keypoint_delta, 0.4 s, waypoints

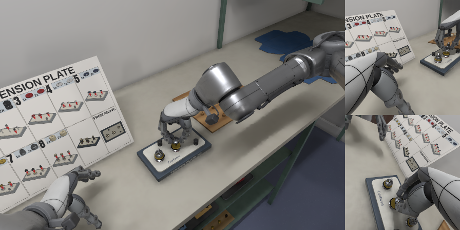R -10 526 465, 0 100 0, -97 0 22, 16, tips 16 34 134, 26 66 136, 7 66 135, -11 45 64. L -206 523 277, 38 89 26, 31 15 -94, 104, tips 9 10 133, 25 -112 135, 6 -113 135, -11 -113 131. Base. Camera 601, -3 68 73, 100 4 0

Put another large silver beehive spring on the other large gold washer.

R500509500485500503515500496t500507498i499495499m500498499r500500500 L500500500500500500500500500 B500500500
